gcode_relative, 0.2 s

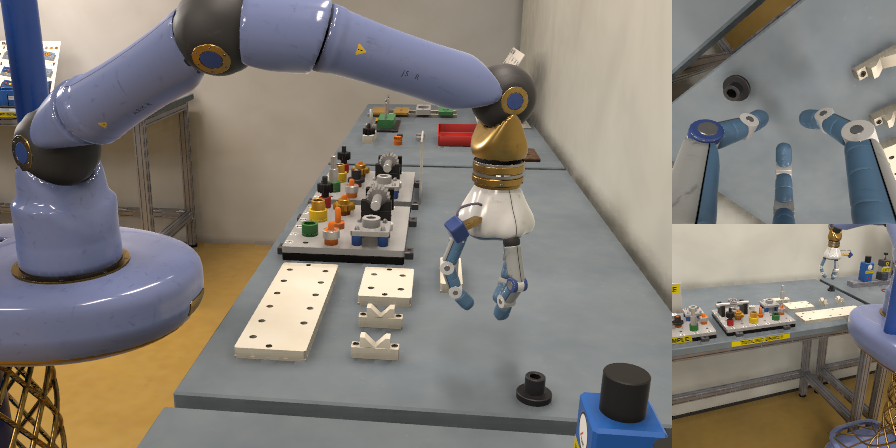R 641 -52 87, 0 1 -100, -47 88 1, 37, tips 0 -26 147, 23 13 146, -23 13 146. Base. Camera 574 -897 446, -14 94 -30, 99 15 -1

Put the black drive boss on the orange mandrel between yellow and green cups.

G91 G1 X17.8 Y-18.1 Z-3.5 A-0.1 B0.0 C0.9 S37.0
